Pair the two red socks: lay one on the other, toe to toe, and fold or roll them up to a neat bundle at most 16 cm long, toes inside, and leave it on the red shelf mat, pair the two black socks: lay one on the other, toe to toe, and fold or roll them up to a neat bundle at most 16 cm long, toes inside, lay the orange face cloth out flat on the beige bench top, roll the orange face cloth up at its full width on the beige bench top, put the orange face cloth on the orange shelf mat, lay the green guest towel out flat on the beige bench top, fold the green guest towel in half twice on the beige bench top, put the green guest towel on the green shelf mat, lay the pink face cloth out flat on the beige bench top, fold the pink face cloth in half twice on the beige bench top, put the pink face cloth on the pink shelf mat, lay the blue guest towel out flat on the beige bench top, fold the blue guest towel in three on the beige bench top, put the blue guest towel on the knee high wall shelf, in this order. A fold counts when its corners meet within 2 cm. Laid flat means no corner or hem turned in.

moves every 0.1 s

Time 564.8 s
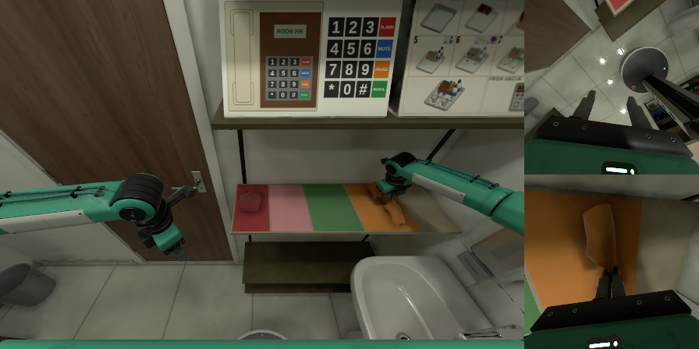C540 R637648377529595505594470516004e644572286 L438617308500600500570500429060e348561286 E500542

hold
hold
hold
R496500499500501502500
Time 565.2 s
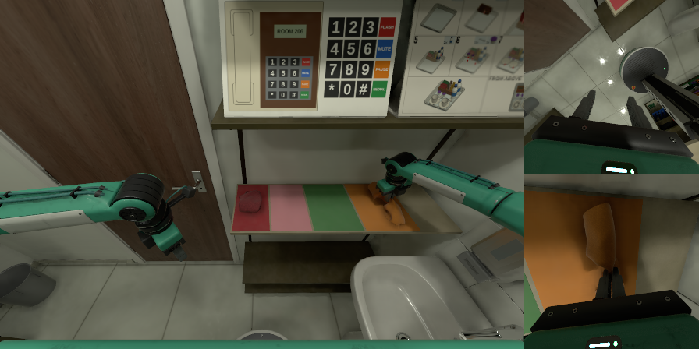C540 R637648377528596505595471516004e644572286 L438617308500600500570500429060e348561286 E500542

R493502499499502504500
R492502499499502505500
R493502498499502505500
R493503498499502506500
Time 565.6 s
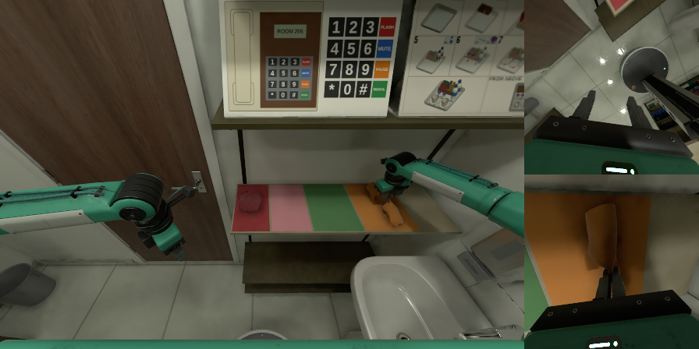C540 R634650377521598502597479513004e643573287 L438617308500600500570500429060e348561286 E500542

R493503498499501506500
R493502499500501505500
R493501499500502505500
R494501499500502505500
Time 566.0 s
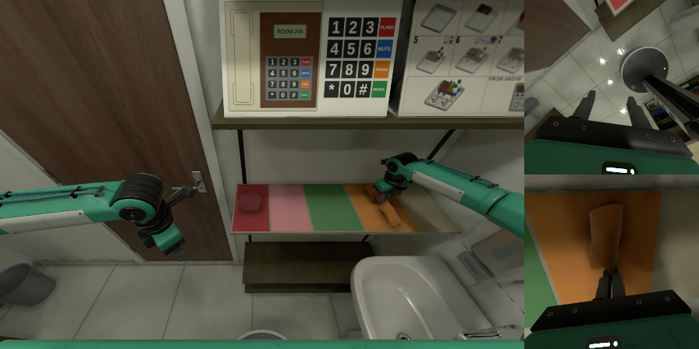C540 R631651377514599502598486511004e643574287 L438617308500600500570500429060e348561286 E500542

R494501499499501505500
R494502499499501505500
R494502499500502504500
R496501498500501503500
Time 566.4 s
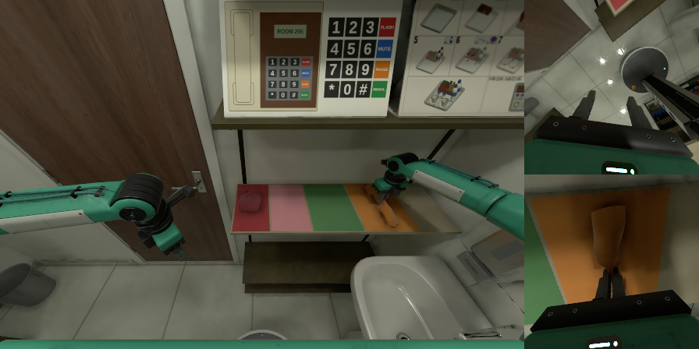C540 R629652377508600501599492509005e643575287 L438617308500600500570500429060e348561286 E500542

hold
hold
hold
R499500499500500500514
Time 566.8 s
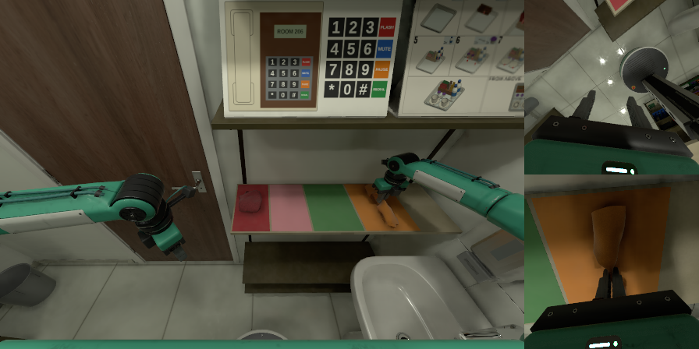C540 R629651377507600501599493509006e643575287 L438617308500600500570500429060e348561287 E500542

R499499498500500500508
hold
R500497499500500500508
R500497499
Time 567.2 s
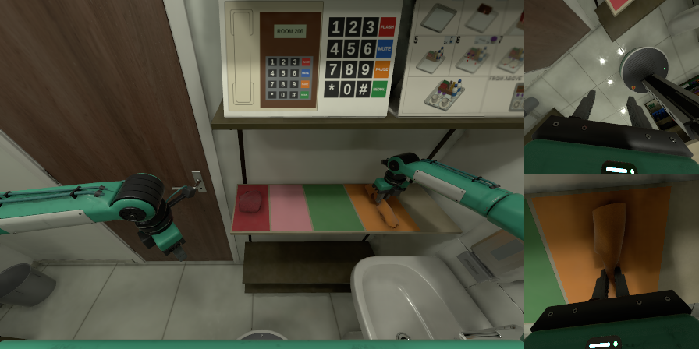C540 R629651376507600501599493509013e643575287 L438617308500600500570500429060e348561286 E500542

R499497499
hold
R500498499500500500508
R500498499
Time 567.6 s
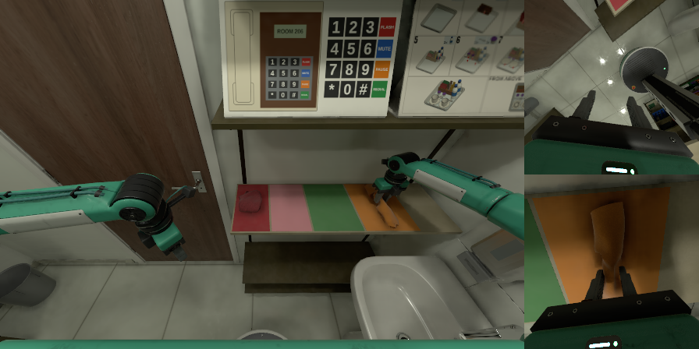C540 R629651377507600501599493509029e643575287 L438617308500600500570500429060e348561286 E500542

R499498499500500500508
R499498499
R499498499500500500508
R499497499
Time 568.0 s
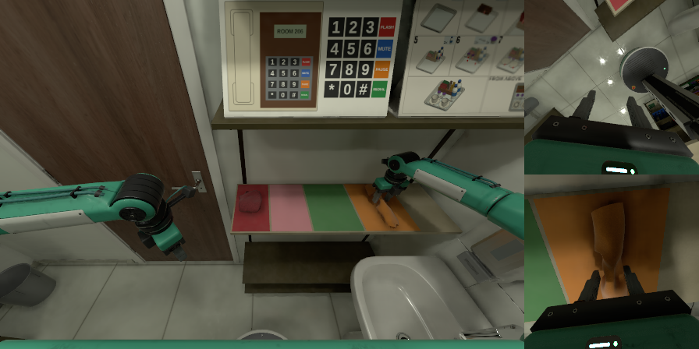C540 R629650377507600500599493509045e643574287 L438617308500600500570500429060e348561286 E500542

R499496498500500500506
R500493498
R500488499500500500505
R500486499
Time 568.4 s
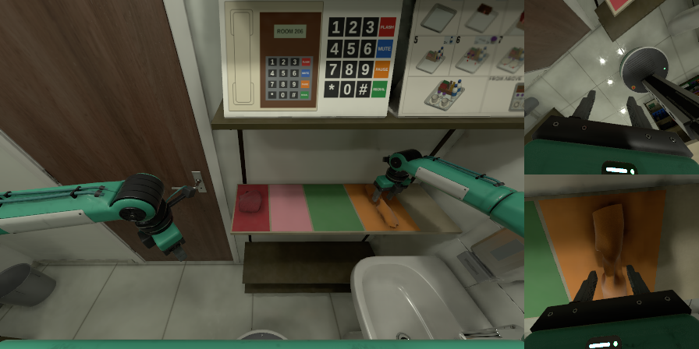C540 R629647377507600500599493509056e643574286 L438617308500600500570500429060e348561286 E500542

R500485499500500500504
R500485499
R499486498501500500500
R498485491503500501500
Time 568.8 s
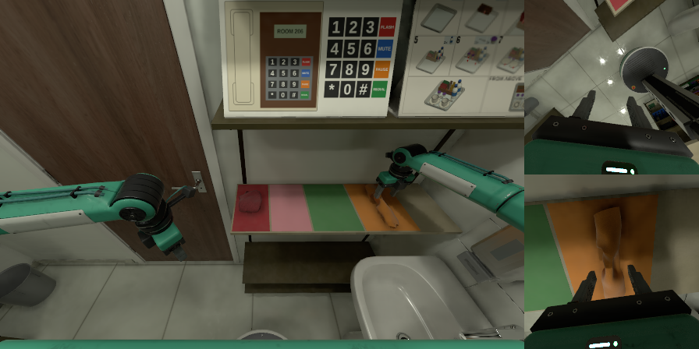C540 R629641376507600501599493509060e644572285 L438617308500600500570500429060e348561286 E500542

R498484484506500503500
R498483479507500504500
R498483478507500504500
R498484480507499504500
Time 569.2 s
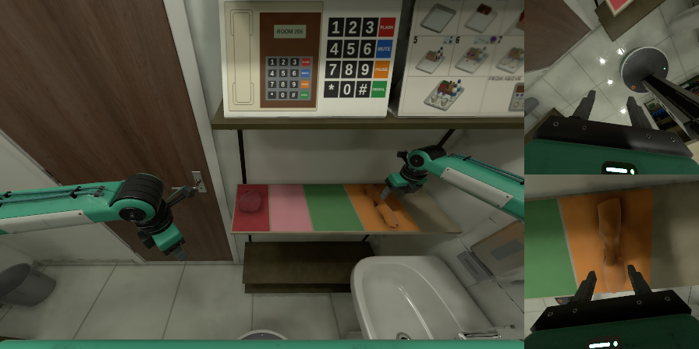C540 R628634368501599512600498509060e651568274 L438617308500600500570500429060e348561287 E500542

R498486482507500504500
R499490488
R499496495501500501500
hold
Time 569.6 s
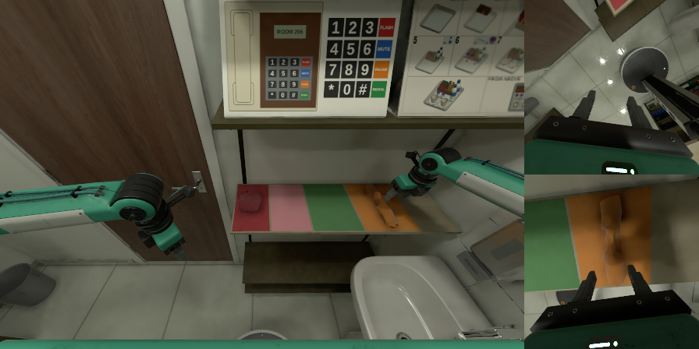C540 R628631364498599517600500509060e654566266 L438617308500600500570500429060e348561287 E500542

hold
R500503507500500500486e496500512
R500507515500501500473
R500509520499502500500
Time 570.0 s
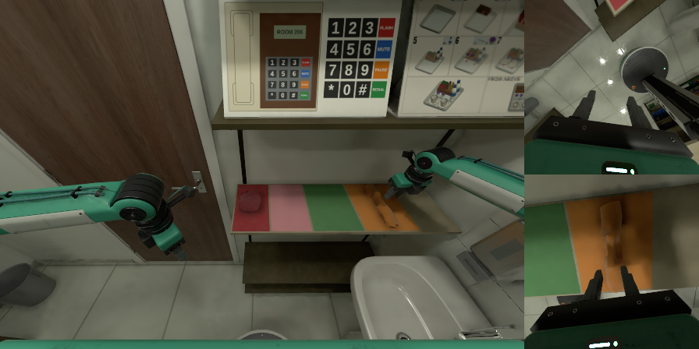C540 R628634369498599516600500508033e653567269 L438617308500600500570500429060e348561287 E500542

R500510520499502499484
R499509519499502499500
R499508518499502500489
R499508519499502500500
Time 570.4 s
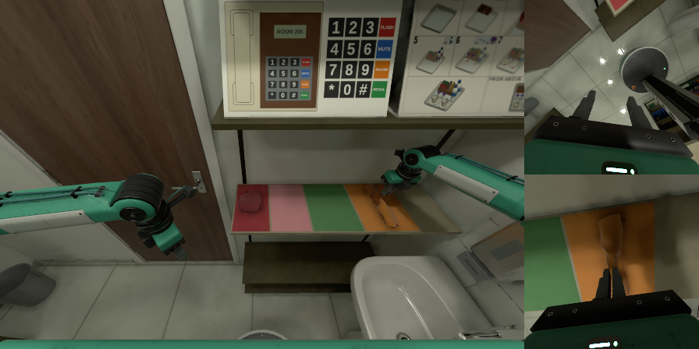C540 R628639378499599514600500505004e649570278 L438617308500600500570500429060e348561286 E500542

R500508518
R500510513
R500512507
R499513503
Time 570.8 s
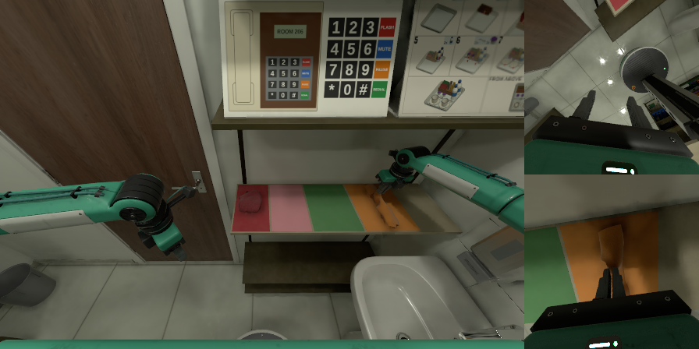C540 R628643383499599514600500504004e645573284 L438617308500600500570500429060e348561286 E500542

R499512502
R499510501
R499508500
R499506499
